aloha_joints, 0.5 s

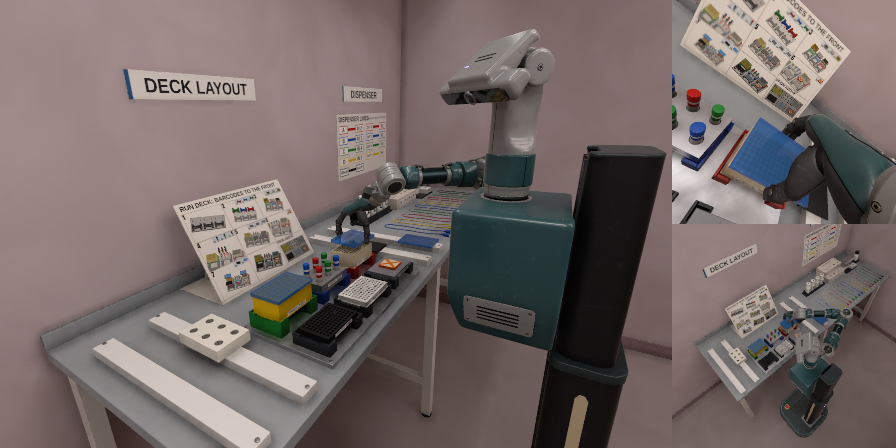R joints 108 76 -102 126 64 -65 57, 499 -245 118, 6 3 -100, 100 -1 6, 80, tips 15 -2 124, 24 93 125, 6 94 125, -10 42 56, -22 42 51. Torso joints 591. Base. Camera -23 642 489, 52 -80 -30, -84 -54 -4
[1.877, 1.330, -1.788, 2.194, 1.116, -1.137, 1.001, 0.83, 0.015, -0.002, 0.124, 0.024, 0.093, 0.125, 0.006, 0.094, 0.125, -0.010, 0.042, 0.056, -0.022, 0.042, 0.051, 0.591, 0.000, 0.000, 0.000]

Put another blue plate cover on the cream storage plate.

[1.838, 1.335, -1.800, 2.188, 1.083, -1.094, 1.015, 0.68, 0.016, 0.022, 0.125, 0.023, 0.081, 0.126, 0.006, 0.083, 0.124, -0.010, 0.042, 0.056, -0.022, 0.042, 0.051, 0.591, 0.000, 0.000, 0.000]
